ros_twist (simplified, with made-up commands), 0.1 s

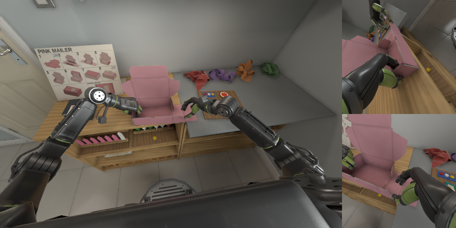R 464 -140 67, 2 58 -82, 100 1 3, 36, tips 15 21 125, 24 72 125, 6 72 125, -10 40 66, -21 39 60. L 516 136 36, 27 0 -96, -1 100 0, 4, tips 15 -37 123, 23 -55 124, 6 -56 123, -10 -43 56, -22 -42 51. Base. Head -8 52. Camera 95 -11 542, 61 -9 -79, -14 -99 0

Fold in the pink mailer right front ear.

right_twist: {linear: {x: -0.045, y: 0.060, z: -0.073}, angular: {x: 0.00, y: 0.00, z: -0.24}}
right_gripper: {position: 0.034}
right_thumb: {thumb_x: -0.001, thumb_y: 0.010, thumb_z: 0.000}
right_index: {index_x: 0.000, index_y: 0.000, index_z: 0.000}
right_middle: {middle_x: 0.000, middle_y: 0.000, middle_z: 0.000}
right_ring: {ring_x: 0.000, ring_y: 0.000, ring_z: 0.000}
right_little: {little_x: 0.000, little_y: 0.000, little_z: 0.000}
left_twist: {linear: {x: 0.000, y: 0.000, z: 0.000}, angular: {x: 0.00, y: 0.00, z: 0.00}}
left_gripper: {position: 0.000}
left_thumb: {thumb_x: 0.000, thumb_y: 0.000, thumb_z: 0.000}
left_index: {index_x: 0.000, index_y: 0.000, index_z: 0.000}
left_middle: {middle_x: 0.000, middle_y: 0.000, middle_z: 0.000}
left_ring: {ring_x: 0.000, ring_y: 0.000, ring_z: 0.000}
left_little: {little_x: 0.000, little_y: 0.000, little_z: 0.000}
cmd_vel: {linear: {x: 0.000, y: 0.000}, angular: {z: 0.00}}
head: {pan: 0.00, tilt: 0.00}
